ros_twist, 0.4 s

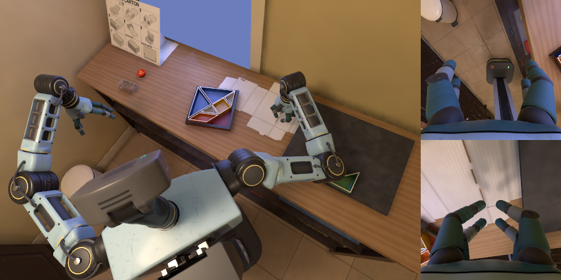R 268 -544 82, 1 1 -100, -97 -23 -1, 16, tips 18 -16 131, 19 16 131, -19 16 131, -19 -16 131. L 559 149 269, 0 0 -100, 0 -100 0, 112, tips 19 66 131, 19 -66 131, -19 -66 131, -19 66 131. Base. Camera -87 -140 963, 43 -8 -90, -47 -87 -15

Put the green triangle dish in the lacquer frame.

right_twist: {linear: {x: -0.203, y: -0.090, z: 0.009}, angular: {x: -0.02, y: 0.00, z: 0.15}}
right_gripper: {position: 0.016}
right_thumb: {thumb_x: 0.000, thumb_y: 0.000, thumb_z: 0.000}
right_index: {index_x: 0.000, index_y: 0.000, index_z: 0.000}
right_middle: {middle_x: 0.000, middle_y: 0.000, middle_z: 0.000}
right_ring: {ring_x: 0.000, ring_y: 0.000, ring_z: 0.000}
left_twist: {linear: {x: 0.000, y: 0.000, z: 0.000}, angular: {x: 0.00, y: 0.00, z: 0.00}}
left_gripper: {position: 0.112}
left_thumb: {thumb_x: 0.000, thumb_y: 0.000, thumb_z: 0.000}
left_index: {index_x: 0.000, index_y: 0.000, index_z: 0.000}
left_middle: {middle_x: 0.000, middle_y: 0.000, middle_z: 0.000}
left_ring: {ring_x: 0.000, ring_y: 0.000, ring_z: 0.000}
cmd_vel: {linear: {x: 0.000, y: 0.000}, angular: {z: 0.000}}
